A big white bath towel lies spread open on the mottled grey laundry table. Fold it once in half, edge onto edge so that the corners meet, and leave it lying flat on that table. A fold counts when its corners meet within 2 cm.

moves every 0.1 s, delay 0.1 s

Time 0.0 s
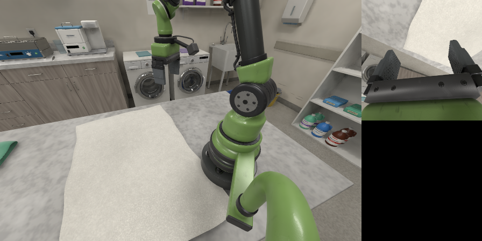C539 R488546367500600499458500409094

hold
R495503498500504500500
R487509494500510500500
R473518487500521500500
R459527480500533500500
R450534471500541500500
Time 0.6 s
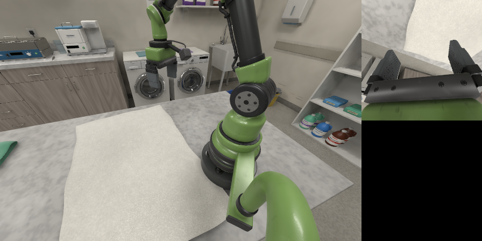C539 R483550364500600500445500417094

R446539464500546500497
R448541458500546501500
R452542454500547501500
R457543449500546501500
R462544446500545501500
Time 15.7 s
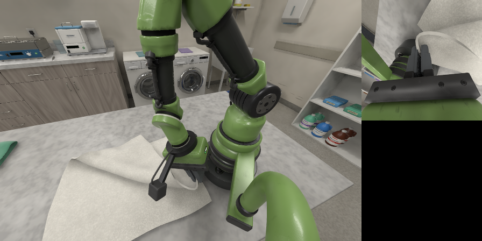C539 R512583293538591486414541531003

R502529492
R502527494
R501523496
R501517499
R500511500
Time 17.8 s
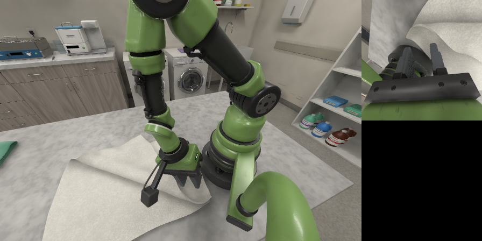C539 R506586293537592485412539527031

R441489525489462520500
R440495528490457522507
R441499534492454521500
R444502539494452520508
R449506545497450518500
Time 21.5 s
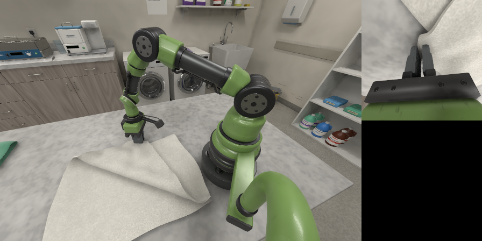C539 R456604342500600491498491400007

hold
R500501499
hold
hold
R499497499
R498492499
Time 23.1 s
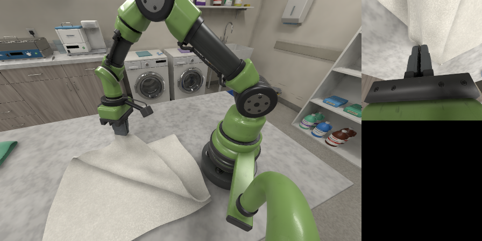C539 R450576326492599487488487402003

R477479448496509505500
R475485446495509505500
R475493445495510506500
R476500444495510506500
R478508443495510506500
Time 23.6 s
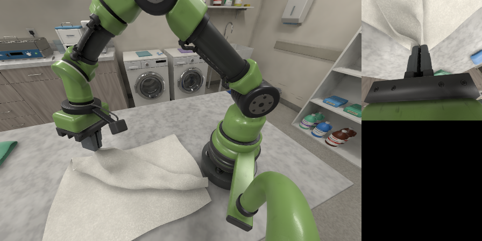C539 R441568303483597484476480405003

R479514443495510506500
R482519444495510506500
R485522446496509505500
R490524450497507504500
R494526453497505504500
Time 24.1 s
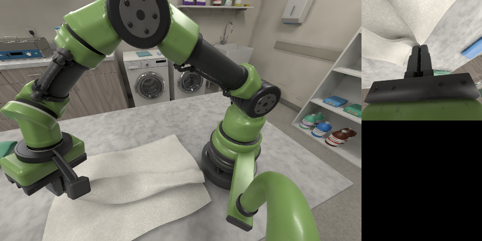C539 R433575280473595481465472411003

R498527456498504503500
R500526459498503502500
R501523464499502502500
R501520470499502501500
R500515478
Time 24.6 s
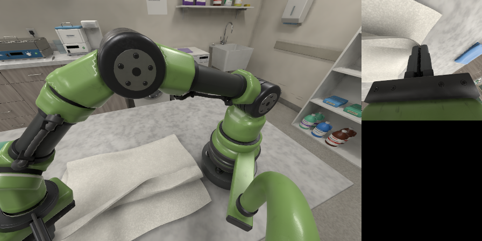C539 R433585262469593481461469413003

R500511485499501501500
R500506491
hold
hold
hold
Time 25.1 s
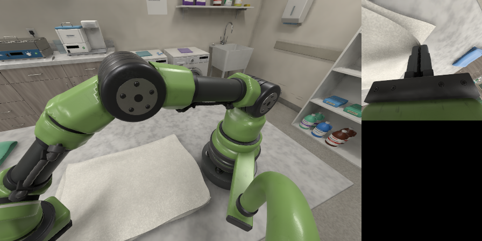C539 R433589257468593480461468414003

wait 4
R499503496500500499500
R498507491
R496513484501500498500
R496516480
R496518480501500498500
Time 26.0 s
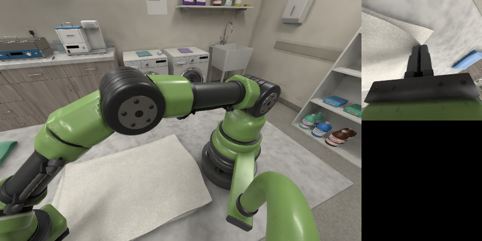C539 R432592253469593481460469414003

R497518483
R498516489500500499500
R499513495
hold
R499503500500500500519
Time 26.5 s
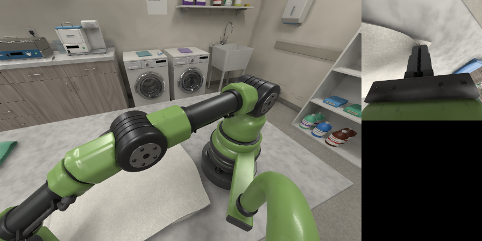C539 R431598248471594482460471413003

hold
hold
R500500500
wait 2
R501496501
R502492502500500500505
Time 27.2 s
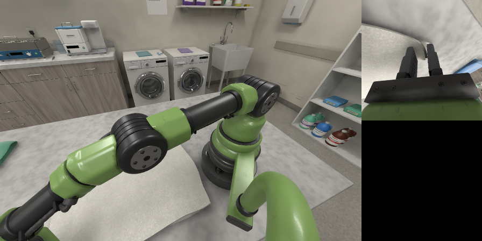C539 R431599248471594482460471413022

R506483504
R511476507500501500517
R518469510
R525465513500500500516
R530464514
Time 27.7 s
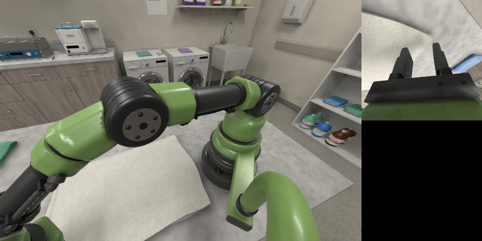C539 R435590251470594482459470414051

R532465515500500499504
R527472513
R520480510
R511489505
hold
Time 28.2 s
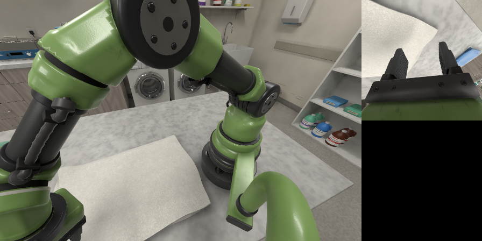C539 R446577256471594481459470414060

hold
hold
hold
hold
hold
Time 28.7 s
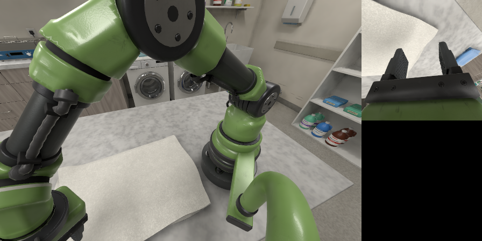C539 R447577256471594482459471414060

hold
hold
hold
hold
hold
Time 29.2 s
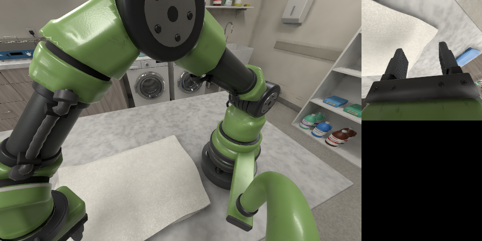C539 R447577256471594482459471414060

done
